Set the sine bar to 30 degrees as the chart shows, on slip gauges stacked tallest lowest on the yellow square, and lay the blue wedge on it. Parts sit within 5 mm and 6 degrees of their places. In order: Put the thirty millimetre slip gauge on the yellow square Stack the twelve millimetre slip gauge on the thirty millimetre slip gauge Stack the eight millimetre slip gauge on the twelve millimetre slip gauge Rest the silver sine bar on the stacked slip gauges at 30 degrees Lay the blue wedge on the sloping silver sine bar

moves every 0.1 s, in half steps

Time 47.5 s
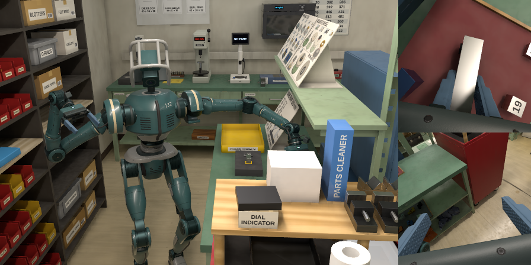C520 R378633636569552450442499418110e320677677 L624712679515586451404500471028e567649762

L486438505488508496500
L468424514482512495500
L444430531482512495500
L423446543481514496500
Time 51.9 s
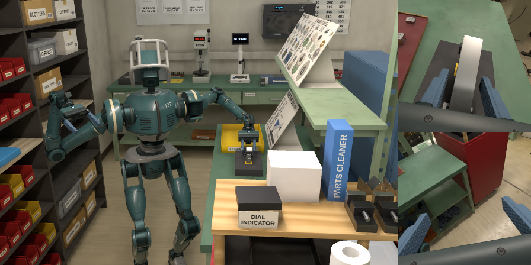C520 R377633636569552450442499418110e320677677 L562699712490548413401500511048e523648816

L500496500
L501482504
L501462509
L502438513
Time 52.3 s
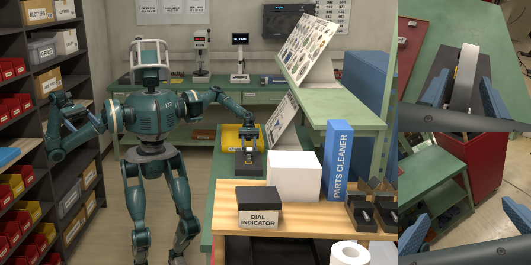C520 R377633636569552450442499418110e320677677 L562693714490548413401499511048e522646817

L508428516497498499506
L545442506493484500500
L586464495488470501500
L605486487486460500500
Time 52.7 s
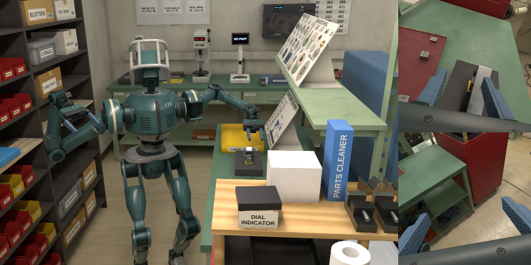C520 R377633636569552450442499418110e320677677 L574682714503543410400500496054e521643817

L606500489484454498500
L600506495486450497500
L595508501491448497500
L589510507496446498500
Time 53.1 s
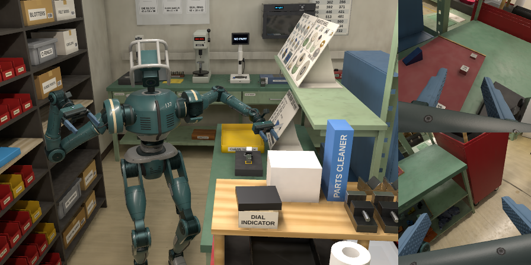C520 R377633636569552450442499418110e320677677 L595683713537535414408500461054e526645815

L583512512499448498500
L568510514500452500500
L556508515501458502500
L541506514501468502500
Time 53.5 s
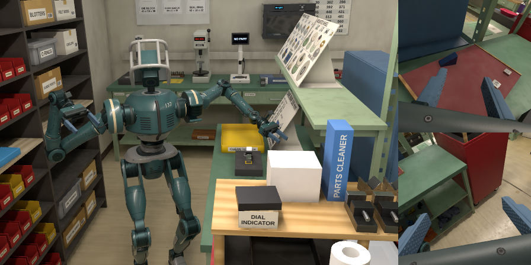C520 R377633636569552450442499418110e320677677 L608685716560535428423499436054e534635810

L528506510502478499500
L513504505502488499500
hold
L500500500500498500500
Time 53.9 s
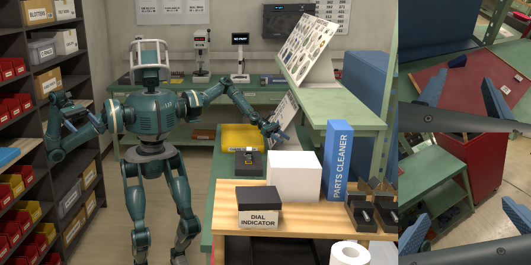C520 R377633636569552450442499418110e320677677 L612686717567536435431500428054e537631807

hold
hold
B501500499
B508497496
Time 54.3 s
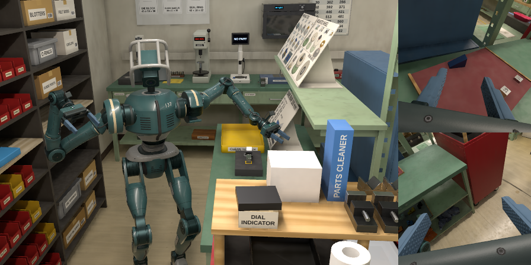C520 R377633636569552450442499418110e320677677 L612686716567536435431500428054e537631807

B520493489
B535488481
L499500496 B546483475
B554480471
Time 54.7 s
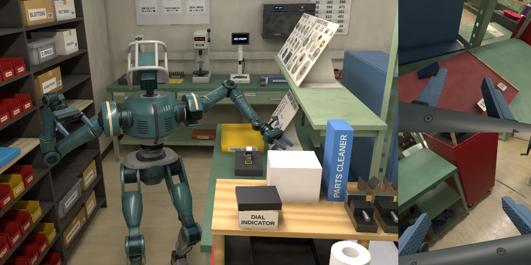C520 R371633623566552446437498422110e318677668 L610686689563536431427500432054e540631788

B555480470
B554481470
B546483474
B536487480
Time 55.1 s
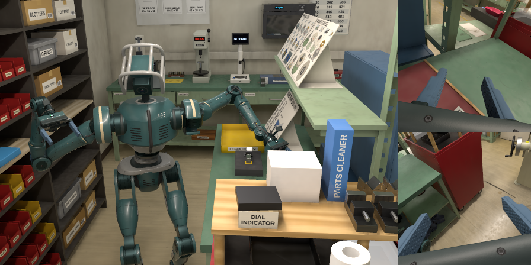C520 R362633605562552441431499427110e312677655 L605686651557536426421500438054e544631754

B523492488
hold
hold
hold
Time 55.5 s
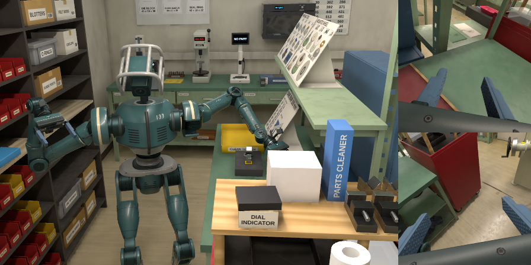C520 R360633603561552440430499428110e310677651 L604686645556536426420500439054e544630746

hold
hold
hold
L501500502500498500500
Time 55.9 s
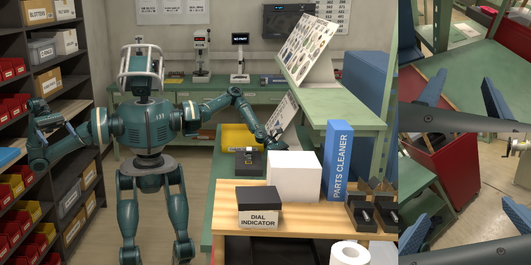C520 R360633603561552440430499428110e310677651 L604686645557536426420500439054e544631746

L511502502500492500500
L521504503501484502500
L533506506504472502500
L541506511504464502500
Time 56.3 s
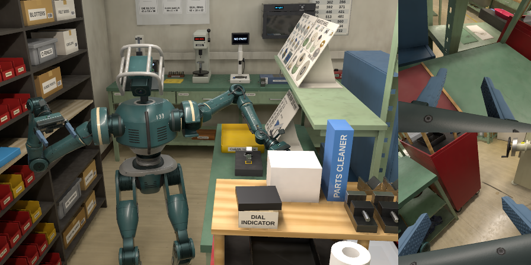C520 R360633602561552440430499428110e310677651 L609687646567538436431500428054e547627742

L546508515503456505500
L548508518504452507500
L546510522506452508500e528502459
L543510524506452508500
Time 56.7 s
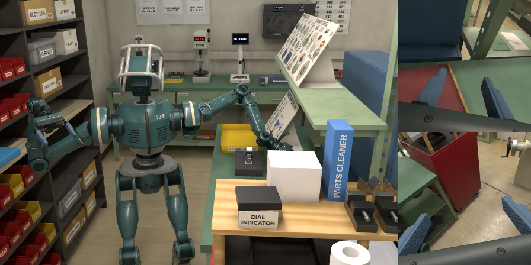C520 R360633602561552440430499428110e310677651 L619688650582543463459500409054e554624732

L540510526504450509500
L537510526502450511500
L534510528502452511500
L529510529501452512500
